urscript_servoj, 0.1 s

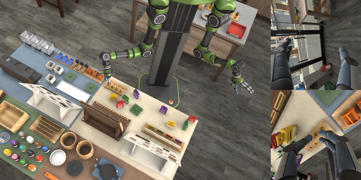R joints 68 0 102 46 -96 98, 313 -554 917, 11 -1 -99, -93 -36 -10, 17, tips 0 -18 145, 12 16 147, -12 16 147. L joints 40 -6 127 0 -100 0, 443 523 1060, 67 56 -50, -38 -32 -87, 126, tips 0 75 145, 12 -74 147, -12 -74 147. Torso joints 726. Base. Camera 1331 -444 2602, -49 6 -87, -1 100 8
servoj([1.1955, 0.0081, 1.7861, 0.8083, -1.6822, 1.7069]) # right
rq_move(221) # right
set_thumb([0.000, -0.018, 0.145]) # right
set_index([0.012, 0.016, 0.147]) # right
set_middle([-0.012, 0.016, 0.147]) # right
servoj([0.6948, -0.1050, 2.2094, -0.0010, -1.7493, -0.0004]) # left
rq_move(0) # left
set_thumb([0.000, 0.075, 0.145]) # left
set_index([0.012, -0.074, 0.147]) # left
set_middle([-0.012, -0.074, 0.147]) # left
set_torso([0.726])
set_base([0.000, 0.000, 0.0000])

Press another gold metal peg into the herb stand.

servoj([1.1852, 0.0593, 1.6941, 0.7315, -1.7426, 1.8288]) # right
rq_move(222) # right
set_thumb([0.000, -0.018, 0.146]) # right
set_index([0.012, 0.017, 0.147]) # right
set_middle([-0.012, 0.015, 0.147]) # right
